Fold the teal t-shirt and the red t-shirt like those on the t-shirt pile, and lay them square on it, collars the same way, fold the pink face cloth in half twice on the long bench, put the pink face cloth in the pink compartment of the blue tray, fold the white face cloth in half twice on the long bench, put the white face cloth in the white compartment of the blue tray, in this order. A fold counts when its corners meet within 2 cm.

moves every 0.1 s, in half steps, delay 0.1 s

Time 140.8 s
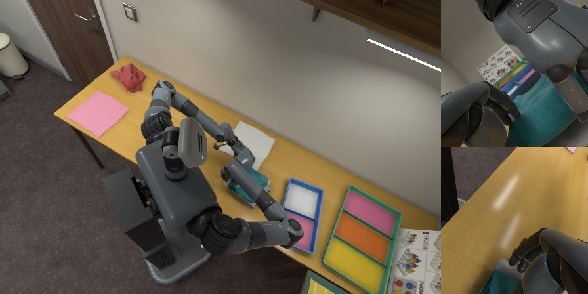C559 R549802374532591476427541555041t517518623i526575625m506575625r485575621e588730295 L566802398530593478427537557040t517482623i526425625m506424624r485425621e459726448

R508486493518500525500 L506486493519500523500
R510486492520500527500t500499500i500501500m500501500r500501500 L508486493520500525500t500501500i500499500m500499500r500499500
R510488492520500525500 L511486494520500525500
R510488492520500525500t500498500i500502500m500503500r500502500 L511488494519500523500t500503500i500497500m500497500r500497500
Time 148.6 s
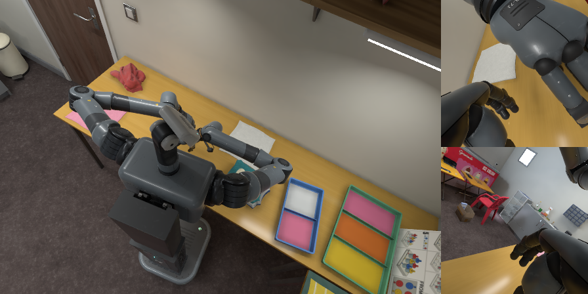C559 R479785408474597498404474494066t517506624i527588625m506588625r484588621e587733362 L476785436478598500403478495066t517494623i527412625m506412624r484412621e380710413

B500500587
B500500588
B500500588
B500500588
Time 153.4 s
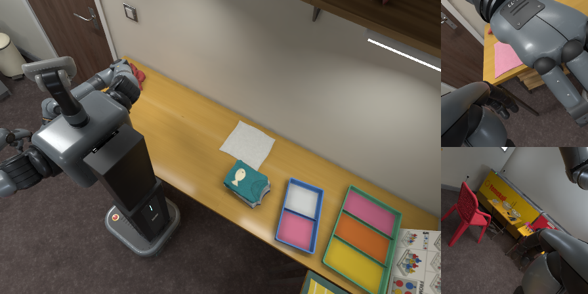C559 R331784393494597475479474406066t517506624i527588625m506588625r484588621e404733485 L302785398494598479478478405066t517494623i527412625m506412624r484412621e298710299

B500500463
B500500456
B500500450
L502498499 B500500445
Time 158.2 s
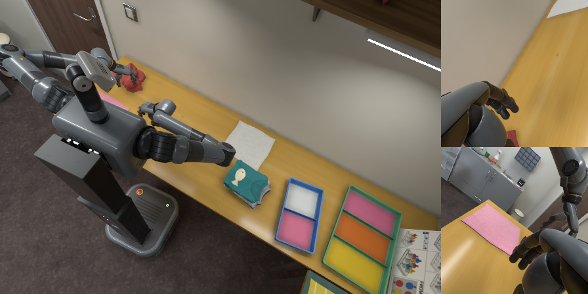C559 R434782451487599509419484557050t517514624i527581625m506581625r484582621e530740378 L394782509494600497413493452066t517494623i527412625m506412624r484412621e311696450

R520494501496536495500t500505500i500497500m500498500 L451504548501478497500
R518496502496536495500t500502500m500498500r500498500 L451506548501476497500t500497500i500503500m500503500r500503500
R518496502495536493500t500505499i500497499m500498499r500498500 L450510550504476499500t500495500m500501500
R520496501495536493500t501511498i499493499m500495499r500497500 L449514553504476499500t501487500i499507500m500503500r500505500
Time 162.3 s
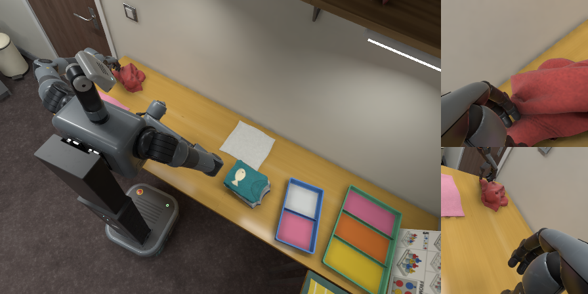C559 R447779451501600500489500599034t517522624i526572624m506572624r485572621e518755373 L360813561500600501454501411034t517478623i526428625m506428625r485428621e328723463

L500522500
L500520500
L499520498
L497518499
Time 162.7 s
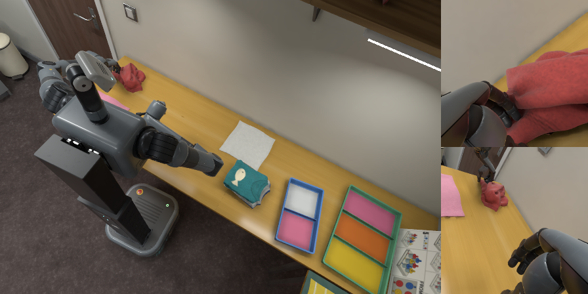C559 R447779451501600500489500599034t517522624i526572624m506572624r485572621e518755373 L360818561500600501454501411034t517478623i526428625m506428625r485428621e330726463

L500514500
L500510500
L500510500m500499500
hold
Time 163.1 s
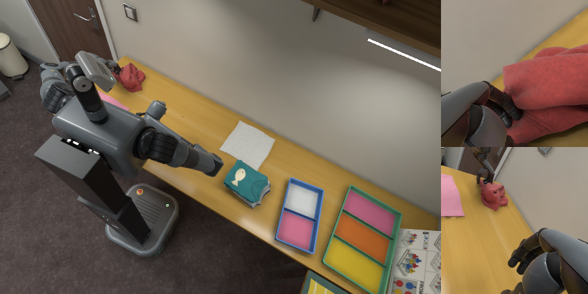C559 R447779451501600500489500599034t517522624i526572624m506572624r485572621e518755373 L360820561500600502454502411033t517478623i526428624m506429624r485428621e332728463

Li500499500
L499508498t500498500i500502500m500501501r500503500
Lt501493499i500503500r501506500
L500506500t502482496i499509498m500503499
Lt502473492i499514496m500507498r500504500
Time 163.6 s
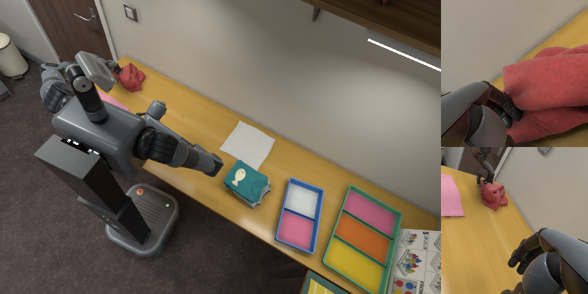C559 R447779451501600500489500599034t517522624i526572624m506572624r485572621e518755373 L360821561500600502454502411029t517476623i526430624m506430624r485430621e332728463

Lt501482495i499511497m500505499r500503500
L497506497t500497500i500504500r500504500
L497504497t500503502m500501502r500504500
Lt499506503i500500501r500504500
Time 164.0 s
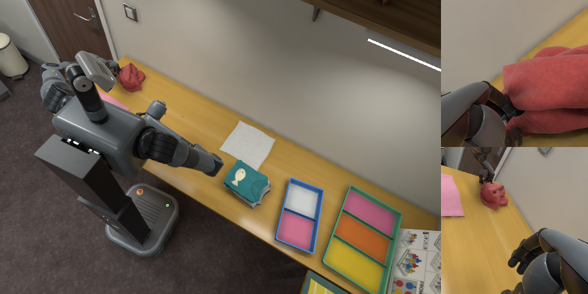C559 R448779451501600500489500599034t517522624i526572624m506572624r485572621e518755373 L360821561500600502454502411003t518457619i525439622m506436622r486436621e332728464

Lt499505502r500503500
Lt499505502r500503500
L500506500t500504501i500499501r500501500
Lt500506502r500498500
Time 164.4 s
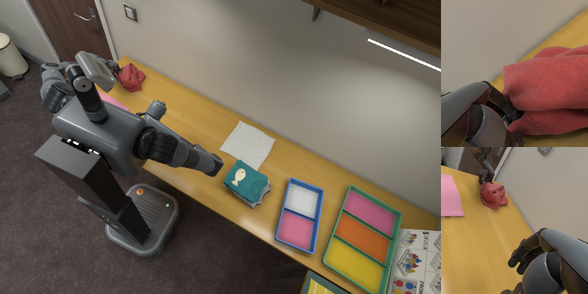C559 R448779451501600500489500599034t517522624i526572624m506572624r485572621e518755373 L360821561500600502454502411008t517463622i525439623m506437623r486440621e332728463

L500506500t500500501m500498501r500501500
L501506502t500492498i500502499m500500501r500501500
Lt501486496i500505499m500502500r500502500
Lt501492497i500503499
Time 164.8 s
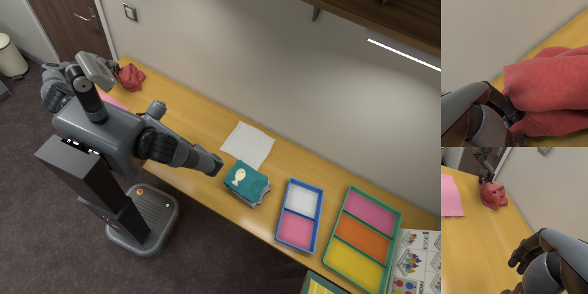C559 R447779451501600500489500599034t517522624i526572624m506572624r485572621e518755373 L360821561500600502454502411009t517464623i525440624m506438623r486440621e333728464

Lt500499500i500501500m500499501r500501500
L499506498t501494498i500504499m500501500r500501500
L500506500t502486495i499508498m500503500
Lt504476488i499514494m500507498r500501500
L500506500t504472485i499517493m500508497r500501500
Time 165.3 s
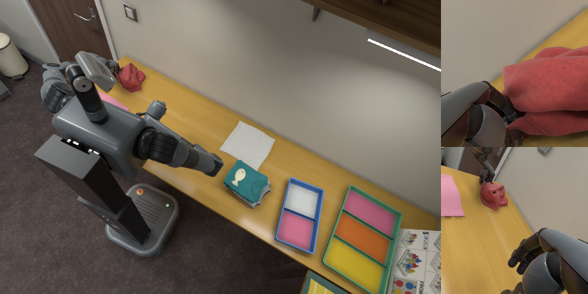C559 R447779451501600500489500599034t517522624i526572624m506572624r485572621e518755373 L360821562500600502454502411002t517459621i525441624m506440623r486442621e333729464

L500506500t505471484m500508497r500501500
Lr500501500
L500506500i499518492m500508497r500501500
Lt505471484r500501500
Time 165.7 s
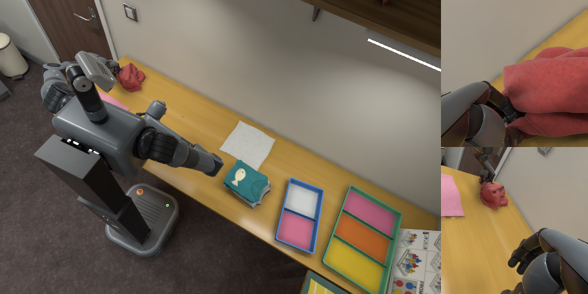C559 R447779451501600500489500599034t517522624i526572624m506572624r485572621e518755373 L360821562500600502454502411000t516458621i525441624m506441622r487443621e334729464

Lm500508497r500501500
hold
Li498519492
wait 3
L501498497m500509497
L501488497r500501500
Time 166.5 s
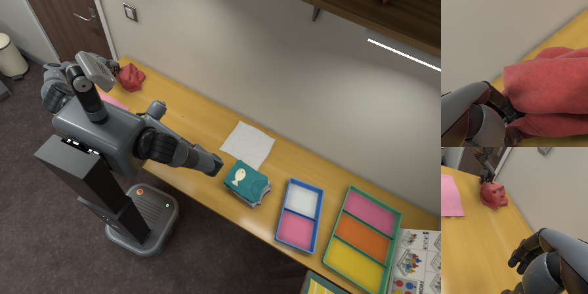C559 R447779451501600500489500599034t517522624i526572624m506572624r485572621e518755373 L360821562500600502454502411000t516457621i525441624m506441622r487444621e334729464

L503476497e483476500
L507464495t506471484
L507452495
L508448493
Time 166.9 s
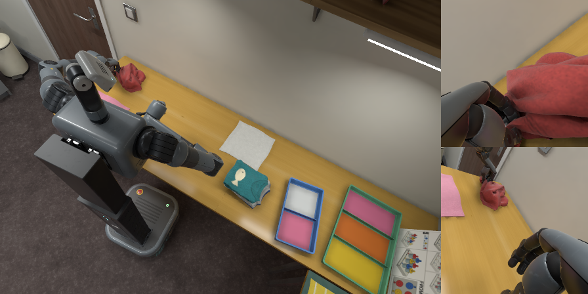C559 R447779452501600500489500599034t517522624i526572624m506572624r485572621e518755373 L361816562500600501454501411000t516457621i525441624m506441623r487445621e330725464

L508446493i498520491
L510448492
L513448489
L519446482
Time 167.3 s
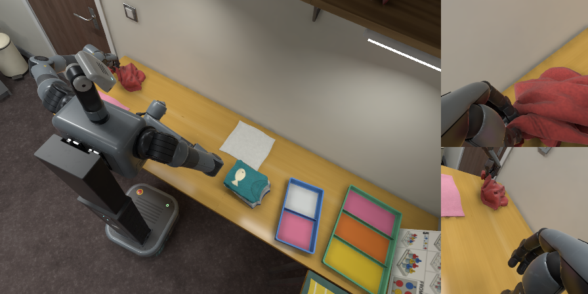C559 R447779451501600500489500599034t517522624i526572624m506572624r485572621e518755373 L363805560500600501454501411000t516457621i525441624m506441623r487445621e325718462

R500500500 L530440472
L543436465
L548436463498500501500
L548438463
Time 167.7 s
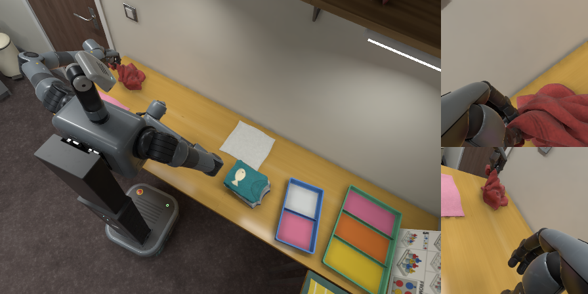C559 R447779452501600500489500599034t517522624i526572624m506572624r485572621e518755373 L369793555500600501454501411000t516457621i525441624m506441623r487445621e319710459

R502500499 L546444464
L545450466
L544456469500502500500e496474499
L543464472500506500500
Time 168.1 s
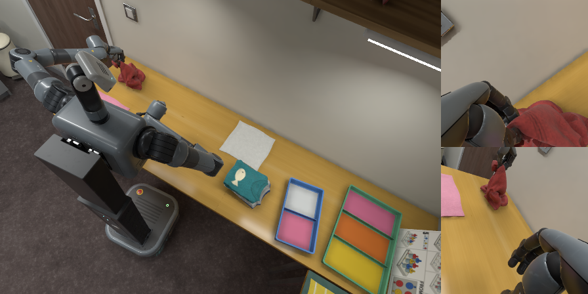C559 R448779451501600500489500599034t517522624i526572624m506572624r485572621e518755373 L379780547499600501454501411000t516457621i525441624m506441623r487445621e316704456

L545468471500510500500
L547470470497514499500
L547470472497516499500
L543470473500516500500
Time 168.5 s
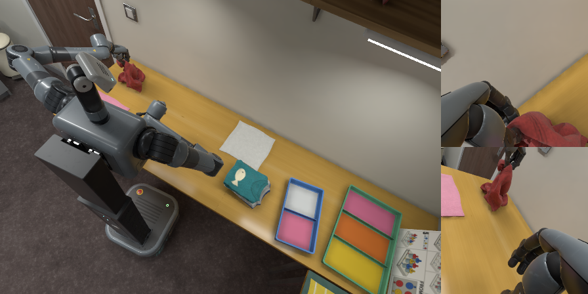C559 R448779451501600500489500599034t517522624i526572624m506572624r485572621e518756373 L389773541499600501448501414000t516457621i525441624m506441623r487445621e316701456

L539476477500514500500
L534480481500514500500
L524488485500512500500
L515494488499508498500
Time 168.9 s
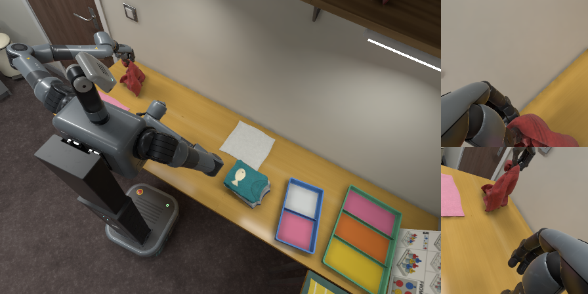C559 R448779451501600500489500599034t517522624i526572624m506572624r485572621e518756373 L397768536499600501439501421000t516457621i525441624m506441623r487445621e316700457

hold
L502498499
hold
hold
